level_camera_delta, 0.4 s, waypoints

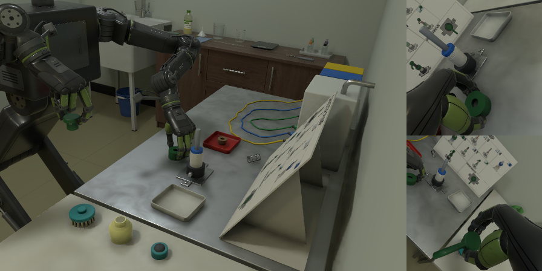R -276 338 716, -1 100 1, 98 1 -20, 31, tips 15 23 125, 24 68 126, 6 69 125, -10 43 56, -22 42 51. L -48 544 937, 0 100 0, -62 0 79, 37, tips 15 -20 124, 24 -73 126, 6 -72 125, -10 -40 62, -21 -39 55. Base. Camera 563, 3 46 89, 100 -7 0

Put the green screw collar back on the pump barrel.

R500500500500499500484t501519496i499492498m500491497r500500500l500500500 L499494501500499500486t502477494i499513498m500511497r500499496l500499497 B500500500
